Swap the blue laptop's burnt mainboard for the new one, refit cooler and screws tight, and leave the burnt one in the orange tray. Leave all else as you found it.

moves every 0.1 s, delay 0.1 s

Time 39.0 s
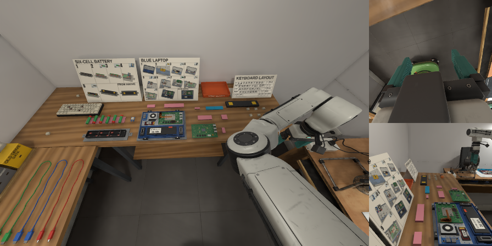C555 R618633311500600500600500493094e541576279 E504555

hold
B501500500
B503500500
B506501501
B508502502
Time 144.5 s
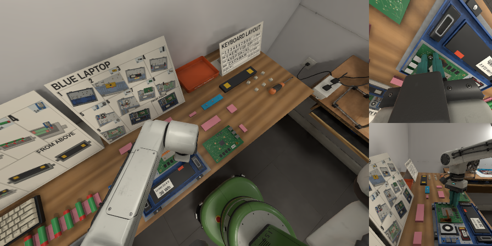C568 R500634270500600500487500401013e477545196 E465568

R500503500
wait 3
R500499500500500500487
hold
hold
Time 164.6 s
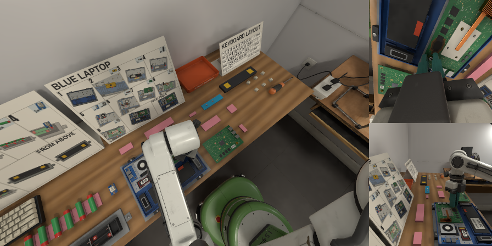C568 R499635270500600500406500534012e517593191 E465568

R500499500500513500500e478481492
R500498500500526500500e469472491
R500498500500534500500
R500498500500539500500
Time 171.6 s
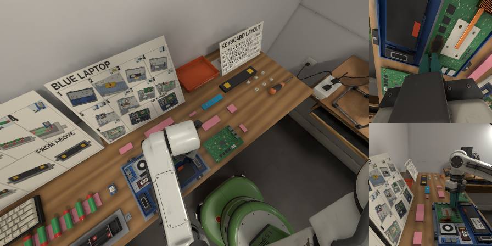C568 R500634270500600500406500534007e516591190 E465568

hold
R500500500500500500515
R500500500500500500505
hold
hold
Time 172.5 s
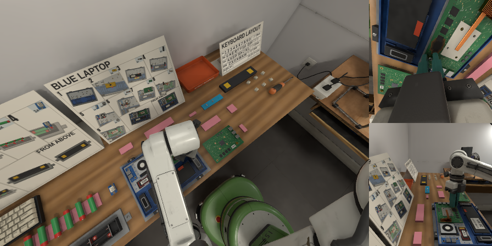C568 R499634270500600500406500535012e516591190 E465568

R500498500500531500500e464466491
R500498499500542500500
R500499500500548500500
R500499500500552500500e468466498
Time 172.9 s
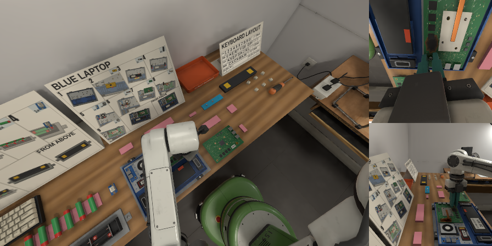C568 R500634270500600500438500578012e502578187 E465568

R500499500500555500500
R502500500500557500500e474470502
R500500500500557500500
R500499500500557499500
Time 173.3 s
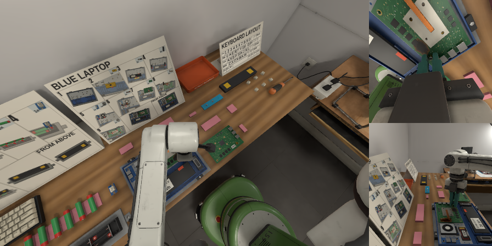C568 R500634270499600500513500599012e490565189 E465568

R500499500500557499500
R500500500500557500500
R500500500500557500500
R500499500500557499500
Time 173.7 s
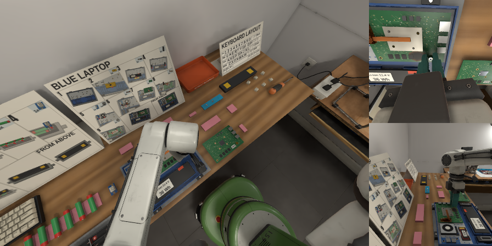C568 R500634270500600500581500558012e480551194 E465568

R500499500500557500500
R500500499500557500500
R500500500500558500500e490482511
R500499500500558500500e496492504
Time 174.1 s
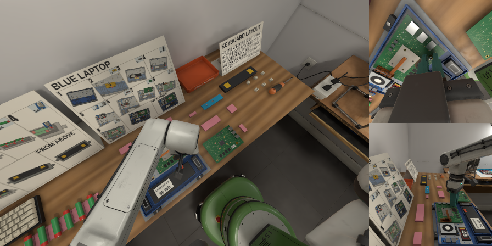C568 R499634270500600500598500480012e474540200 E465568

R501499500500557499500e501501499
R500500500500557500500e501501499
R500500500500557500500e501502499
R500500500500557500500e500500500
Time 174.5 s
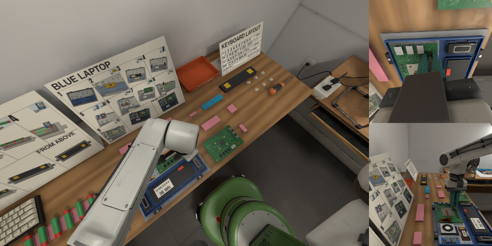C568 R499634270500600500553500415012e474540200 E465568

R500499500500557500500e499498501
R500500499500558500500e500499500
R501500499500558500500e501501499
R500500500500556500500e501502498
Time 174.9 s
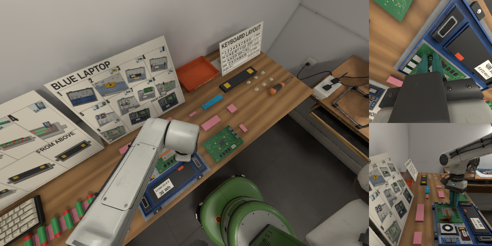C568 R500634270500600500474500404012e474540200 E465568

R500500500500554500500e501502499
R500501500500551500500e499499501
R500501500500544500500e501503498
R500501500500527500500e503506497
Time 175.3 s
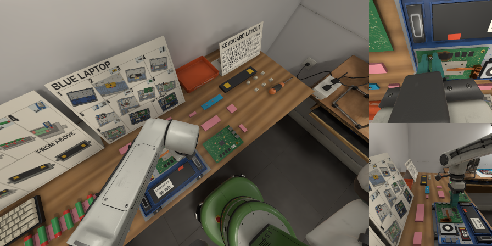C568 R499634270500600500417500445012e474540200 E465568

hold
R500500500500502500500
hold
hold
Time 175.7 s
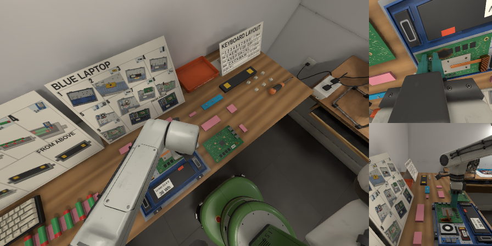C568 R499635270500600500412500453012e474541199 E465568

R500500500500500500488
hold
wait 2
R500499500
hold
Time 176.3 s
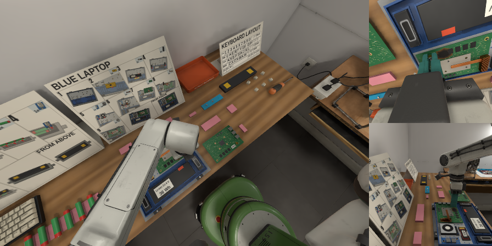C568 R499635270500600500412500453007e474541199 E465568

R500499500500487500500
R500499500500465500500
R500499500500448500500e519531481
R500499500500443500500
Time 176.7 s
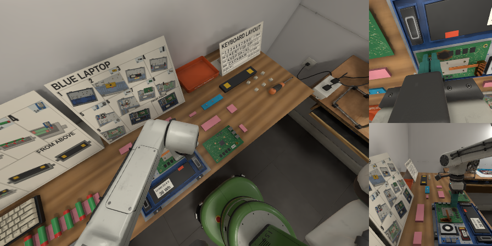C568 R499635270500600500431500428007e478548195 E465568

R500500500500442500500
R500500500500442500500e526536485
R500500500500441500500
R500500500500441501500
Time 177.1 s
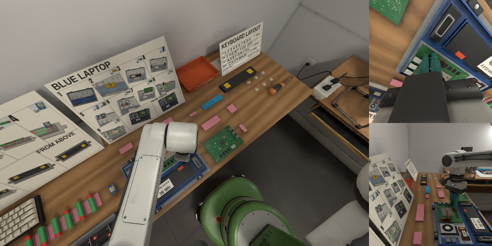C568 R499635270500600500507500400007e489563189 E465568

R500500500500442501500e530537493
R500500500500442500500
R500500500501442500500
R500500500500442500500e536537501
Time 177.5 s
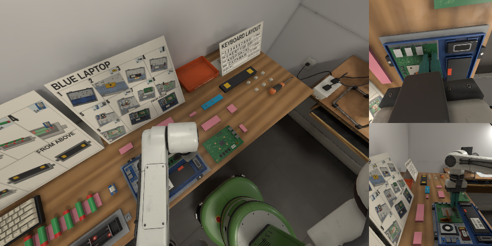C568 R499634270500600500579500438007e501577187 E465568

R500500500500442500500
R500500500500441500500e523523505
R500500500500441500500e509508502
R500500500500442500500e497498499
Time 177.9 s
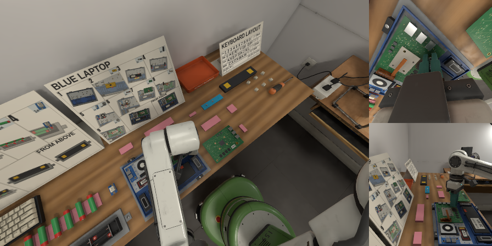C568 R499634270500600500598500517007e511587189 E465568

R500500500500442500500e495496499
R500500500500442500500e497497499
R500500500500442500500e500499500
R500500500500442500500e500500500
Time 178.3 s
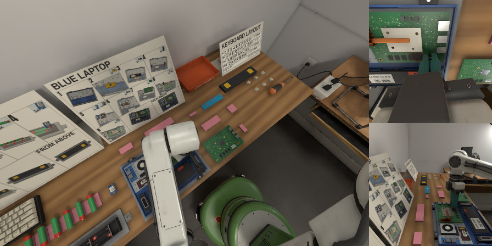C568 R500634270500600500554500584007e510586188 E465568

R500500500500441500500e501501500
R500500500500441500500e501501500
R500500500500441500500e501501500
R500500500500442500500e501501500
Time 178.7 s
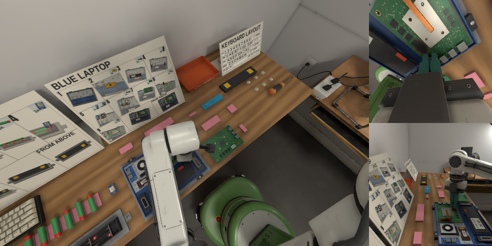C568 R500634270500600500473500596007e511587188 E465568

R500500500500442500500e501501500
R500499500500442500500e507506502
R500498500500453500500
R500498500500474500500
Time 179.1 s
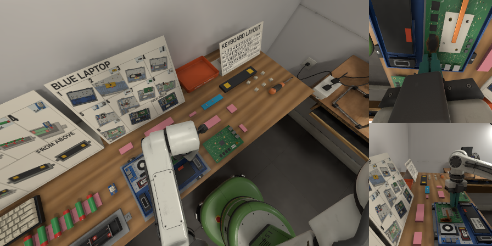C568 R499634270500600500411500546007e514590189 E465568

R500498500
hold
hold
R501500500500500500500
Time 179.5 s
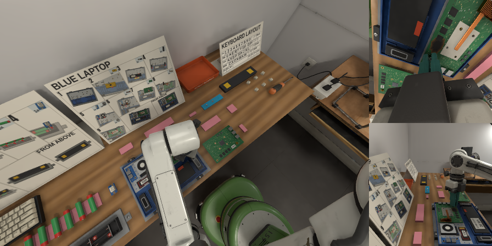C568 R500634270500600500406500534007e515591190 E465568

hold
R500499500
R500493500e494496500
R501486501500502500500e484489499
R505479507500511500500e466478502
R510477516500521500500e450467511
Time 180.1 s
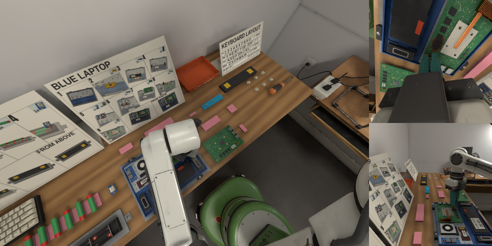C568 R500630270500600500407500536007e508586190 E465568

R518483529500531500500e439464528
R525491540500537500500e446476546
R529498546500540500500e458490559
R530499547500540499500e460484566
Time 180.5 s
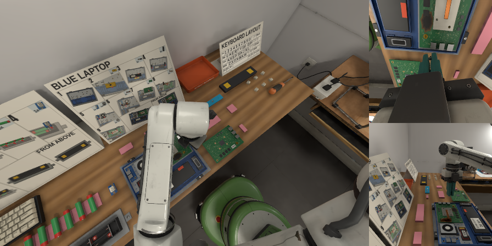C568 R508624283500600499432500574007e487576207 E465568

R530500546501540499500e466482569
R529500546501540500500e476486570
R529500546501541500500e487492570
R530499547500541500500e493491571
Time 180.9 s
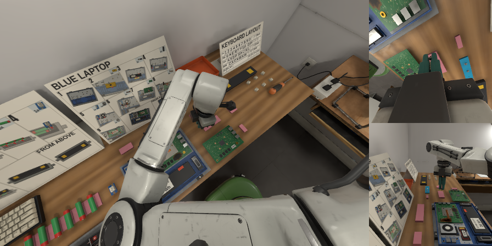C568 R520624302500600500484500599007e475570237 E465568

R530500547500540499500e499490568
R529500546501540499500e504488564
R528500545501539500500
R528499543501537500500
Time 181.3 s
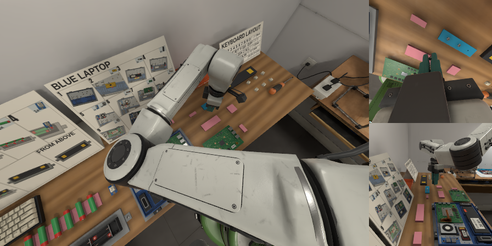C568 R532624322500600499541500591007e477566264 E465568

R525500539501534500500
R522502535501530500500
R518507529500521500500
R514511523500512500500
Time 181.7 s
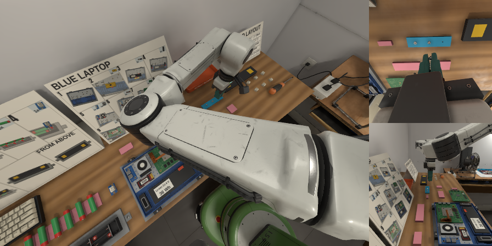C568 R542625338500600500577500563007e483563282 E465568

R509515514
R504517506501502500500
R501515501
R500511500
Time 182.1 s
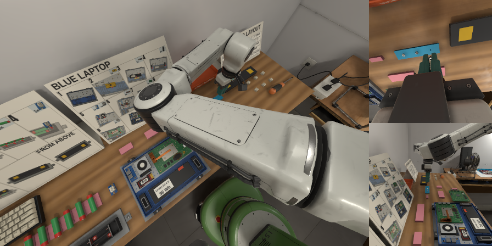C568 R545631343500600500582500557007e486566285 E465568

hold
hold
hold
hold
hold
